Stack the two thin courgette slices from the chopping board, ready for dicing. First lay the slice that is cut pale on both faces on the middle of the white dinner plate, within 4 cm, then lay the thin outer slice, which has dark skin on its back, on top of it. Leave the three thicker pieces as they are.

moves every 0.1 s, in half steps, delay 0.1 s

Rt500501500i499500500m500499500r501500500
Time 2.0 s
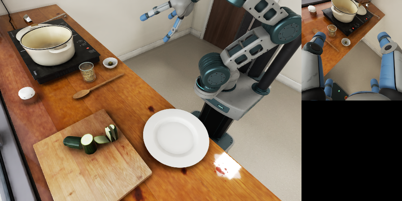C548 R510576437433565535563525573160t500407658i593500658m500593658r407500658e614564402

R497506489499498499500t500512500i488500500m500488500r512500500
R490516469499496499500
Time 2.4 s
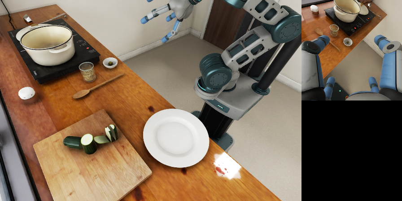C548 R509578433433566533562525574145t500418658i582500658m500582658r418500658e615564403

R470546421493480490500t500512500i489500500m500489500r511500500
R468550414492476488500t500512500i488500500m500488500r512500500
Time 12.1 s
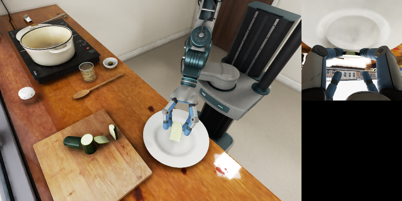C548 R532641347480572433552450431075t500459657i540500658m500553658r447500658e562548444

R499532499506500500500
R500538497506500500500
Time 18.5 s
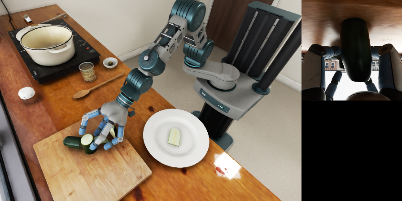C548 R457642332442560445518444419079t500453658i549500658m500551658r449500658e535563412

Rt500505500i496500500
Rt500504500i496500500
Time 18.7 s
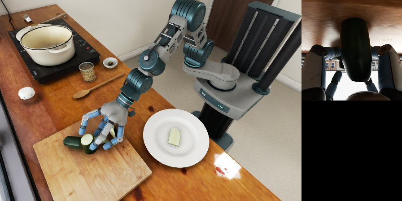C548 R457642332442560445518444419074t500458658i547500658m500551658r449500658e535563412

Ri496500500
Ri496500500
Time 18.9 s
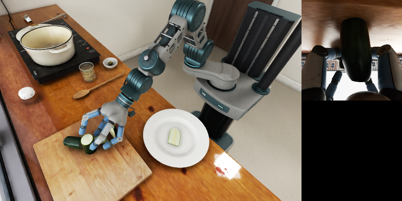C548 R457642332442560445518444419072t500460658i545500658m500551658r449500658e535563412

Ri496500500
Ri496500500
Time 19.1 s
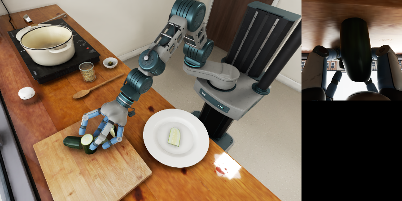C548 R457642332442560445518444419071t500461658i543500658m500551658r449500658e535563412

Ri496500500
Ri496500500
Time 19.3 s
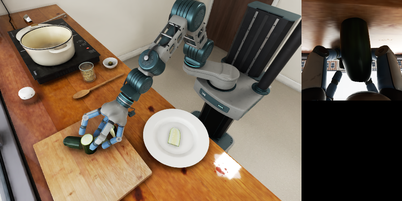C548 R457642332442560445518444419071t500461658i541500658m500551658r449500658e535563412

Ri495500499
Rt500500499i495500499
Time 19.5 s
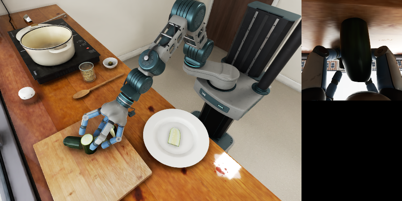C548 R457642332442560445518444419071t500461658i539500659m500551658r449500658e535563412

hold
hold
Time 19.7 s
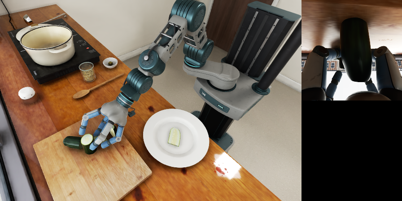C548 R457642332442560445518444419072t500460658i537500658m500551658r449500658e535563412

Rt500502499
R500494500t500503499
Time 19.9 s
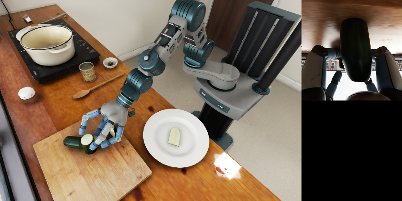C548 R457642332442560445518444419072t500460657i536500658m500551658r449500658e535563412

R501480501t500504500
R503464503
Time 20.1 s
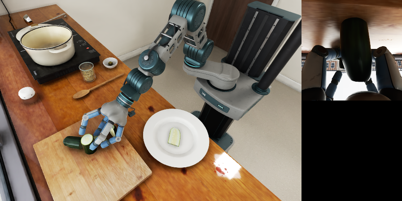C548 R457641332442560445518444419071t500461657i536500658m500551658r449500658e535562413

R503448503
R503438503
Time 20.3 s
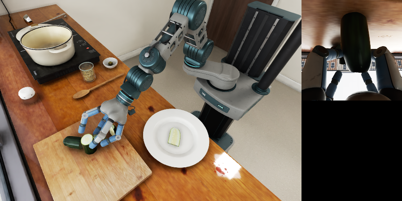C548 R457637332442560445518444419070t500462657i537500658m500551658r449500658e537560415

R503430503
R501430501
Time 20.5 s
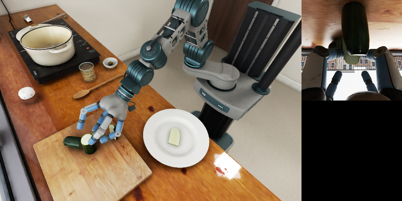C548 R458630332442560445518444419070t500462657i537500658m500551658r449500658e539558417

R500434500
R500452500
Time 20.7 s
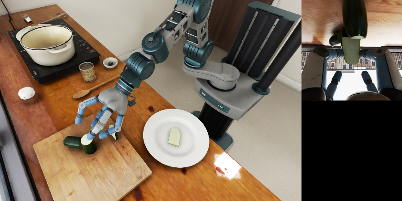C548 R458623332442560445518444419070t500462657i537500658m500551658r449500658e540556418

hold
R500494500
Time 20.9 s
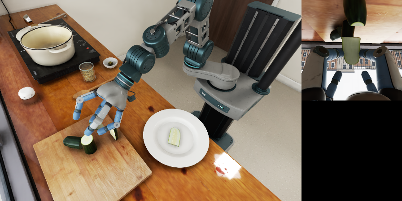C548 R458619332442560445518444419070t500462657i537500658m500551658r449500658e541556419

hold
R500500500
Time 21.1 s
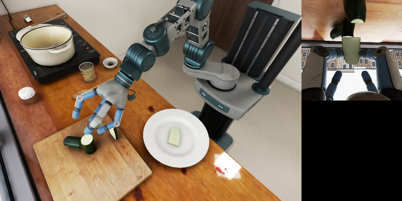C548 R458618332442560445518444419070t500462657i537500658m500551658r449500658e541556419

R503500500
R517492502
R538482505
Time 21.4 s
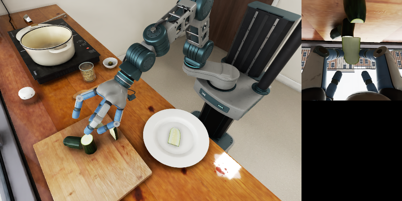C548 R458618332442560445518444419070t500462657i537500658m500551658r449500658e541556419

R563480509506498497500
R581486509513494495500
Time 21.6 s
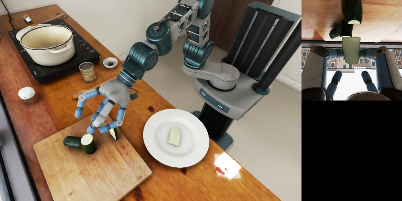C548 R463616333442560445518444419070t500462657i537500658m500551658r449500658e546553422

R595494506522488491500
R604504506531482485500
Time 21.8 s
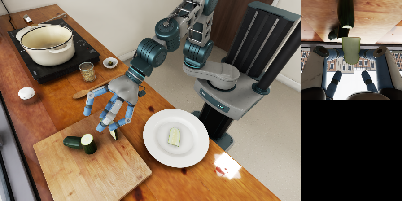C548 R469615334444563446519446418070t500462657i537500658m500551658r449500658e548552423

R606512506536478482500
R602518504537476480500
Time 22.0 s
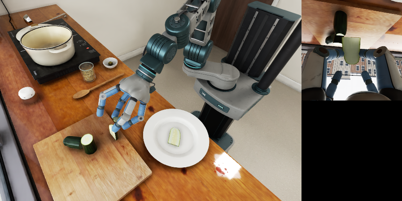C548 R483616335452573451522456413070t500462657i537500658m500551658r449500658e552550425

R599524502539474479500
R596530502537472477500e499508477
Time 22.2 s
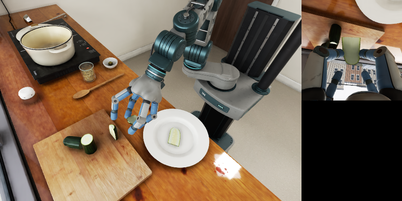C548 R494618336461582457527466410070t500462657i537500658m500551658r449500658e553550424

R596538504536470476500
R597544507533470476500
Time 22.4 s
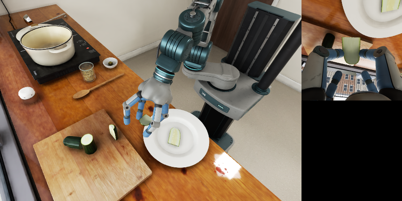C548 R504621336472589465534475409070t500462657i537500658m500551658r449500658e553551422

R592550506529474478500
R584554504523476481500
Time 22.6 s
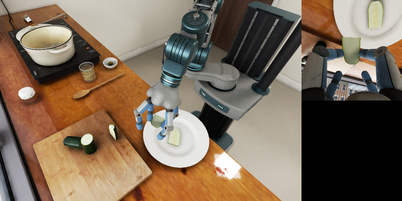C548 R514626337482594472541482411070t500462657i537500658m500551658r449500658e553551419

R570554507516482485500
R557554506511488488500
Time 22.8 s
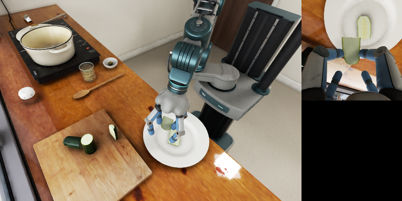C548 R520630337488597477546485412070t500462657i537500658m500551658r449500658e553551418

R540550504
R526542502
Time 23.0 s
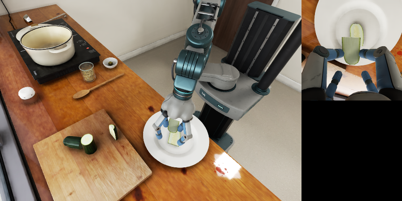C548 R527636338493598481549487414070t500462657i537500658m500551658r449500658e553552416

R513524504
hold
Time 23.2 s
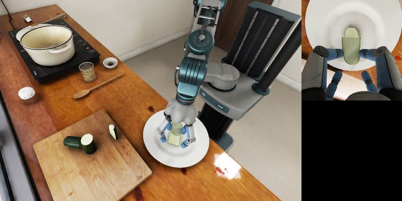C548 R530641338494598482550487414070t500462657i537500658m500551658r449500658e553552415

R500500500
hold
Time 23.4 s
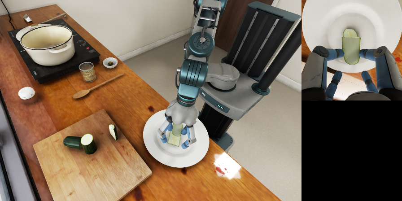C548 R530642339494598481549486414070t500462657i537500658m500551658r449500658e553552415

hold
R499516501
R500534503
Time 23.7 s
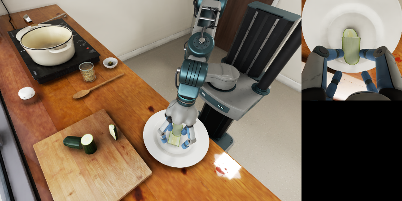C548 R530642338495598481550486414070t500462657i537500658m500551658r449500658e553552415

R500542503
R500538503
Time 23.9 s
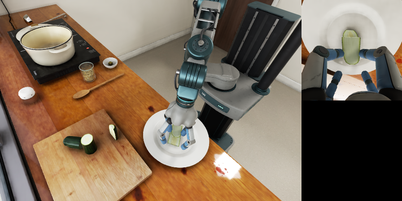C548 R530646339495598481549486414070t500462657i537500658m500551658r449500658e553553413

R500530503
R500522500
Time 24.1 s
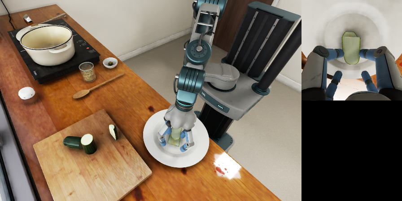C548 R530649339495598482549487414070t500462657i537500658m500551658r449500658e552553413

hold
R500504500
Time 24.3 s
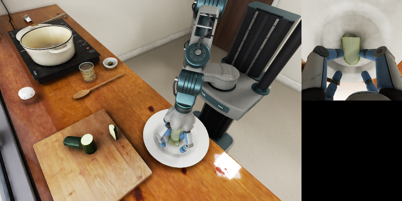C548 R530652339495598481550486414070t500462657i537500658m500551658r449500658e552554412

hold
hold
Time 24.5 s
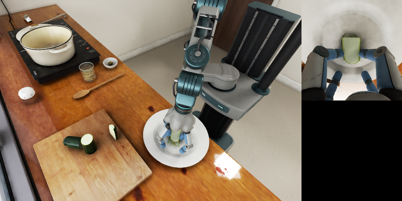C548 R530652339495598481550486414070t500462657i537500658m500551658r449500658e552554412

Rt500499500i499500500
R500498500t500501500i499500500
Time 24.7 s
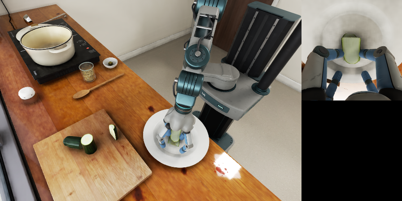C548 R530652339495598481550486414070t500462657i537500658m500551658r449500658e552554412

Rt500498500i502500500m500502500r498500500
Rt500496500i504500500m500505500r495500500
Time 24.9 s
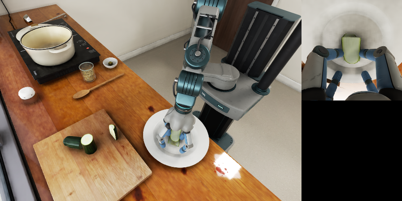C548 R530652339495598481550486414071t500461658i537500658m500551658r449500658e552554412

Rt500485500i517500499m500511500r489500500
Rt500474500i528500499m500521500r479500500
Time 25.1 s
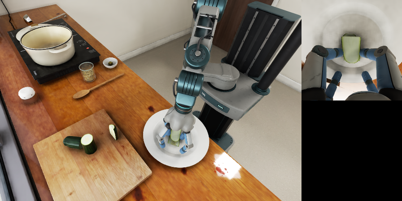C548 R530652339495598481550486414082t500455658i543500658m500556658r444500658e552554412

Rt500474500i528500499m500522500r478500500
Ri518500499m500513499r488500499
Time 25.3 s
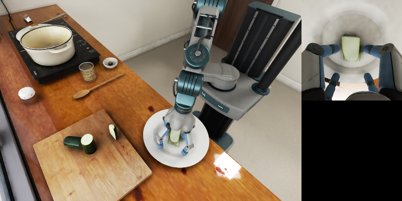C548 R530652339495598481550486414107t500440658i558500658m500567658r433500658e552554412

Rt500494499m500502499r499500499
Rm500496500r504500500
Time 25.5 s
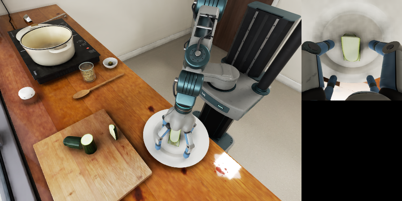C548 R530652339495598481550486414126t500430658i569500658m500575658r426500658e552554412

hold
Rr502500500
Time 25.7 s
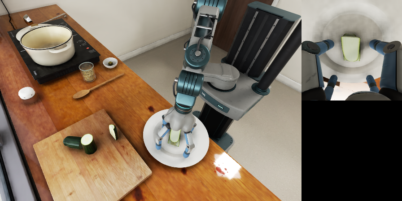C548 R530652339495598481550486414122t500430657i570500657m500571658r429500658e552554412

R500498500
Rm500499500
R500496500
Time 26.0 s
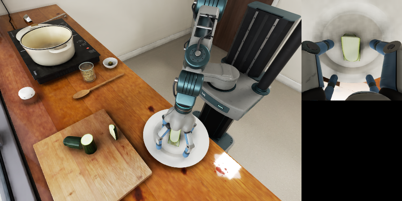C548 R530652339495598481550486414122t500430657i570500657m500571658r430500657e552554412

R500494500
R500482500
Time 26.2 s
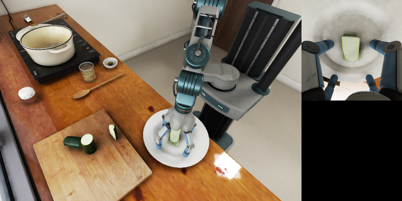C548 R530651339495598481550486414122t500430657i570500657m500571658r430500657e552554412

R500466500
R501444501497500500500
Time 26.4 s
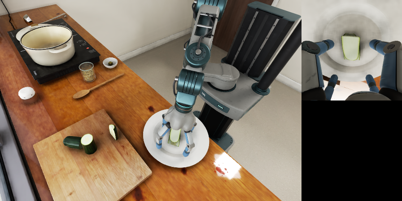C548 R530650339495598481550486414122t500430657i570500657m500571658r430500657e552553413

R502424504492500503500
R503408511485502505500
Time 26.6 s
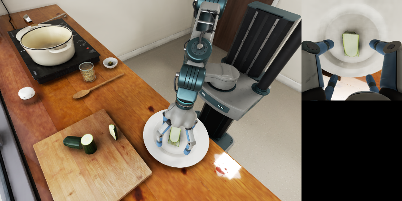C548 R530643339494598480550485414121t500430657i570500657m500571658r430500657e554551418

R505400515475502507500
R505404521472502507500
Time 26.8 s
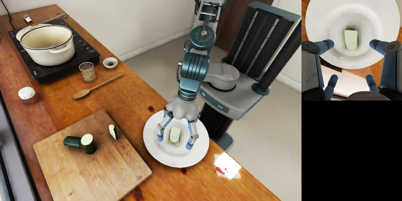C548 R531633340492596473549481415121t500430657i570500657m500571658r430500657e557549426

R505412521472502507500
R505426518479502505500
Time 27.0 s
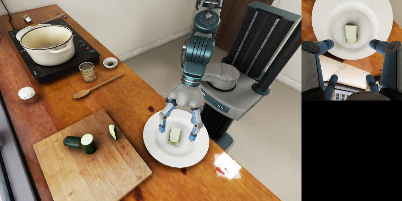C548 R531623342489592463549473417121t500430657i570500657m500571658r430500657e559548436

R505440518485500505500
R503460514492500503500
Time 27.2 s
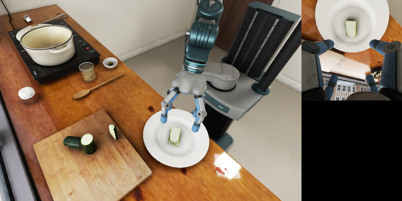C548 R531617343487590458550469419121t500430657i570500657m500571658r430500657e560548439

R502480507
hold
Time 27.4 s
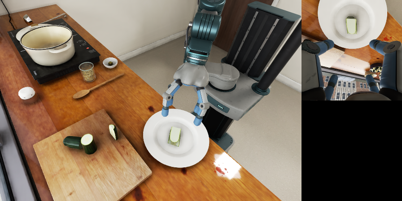C548 R532612345486588454550467420121t500430657i570500657m500571658r430500657e561548444

hold
hold
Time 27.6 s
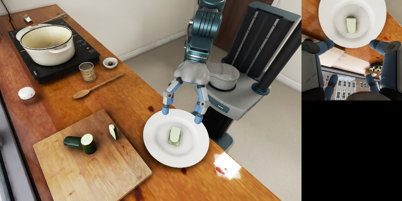C548 R532611345486588454550467420121t500430657i570500657m500571658r430500657e562548444

hold
hold
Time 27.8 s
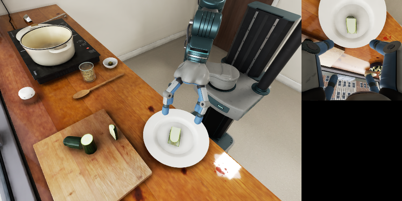C548 R532611345486588454550467420121t500430657i570500657m500571658r430500657e561548444

hold
hold
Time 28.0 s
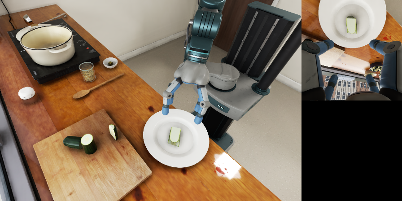C548 R532611345486588454550467420121t500430657i570500657m500571658r430500657e561548444

hold
hold
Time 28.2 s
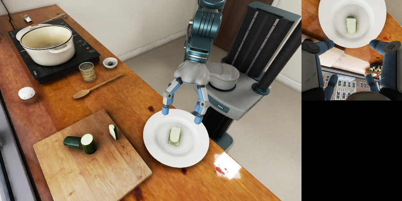C548 R532611345486588454550467420121t500430657i570500657m500571658r430500657e562548444

hold
hold
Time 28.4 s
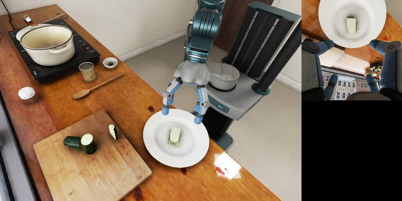C548 R532611345486588454550467420121t500430657i570500657m500571658r430500657e562548444

done
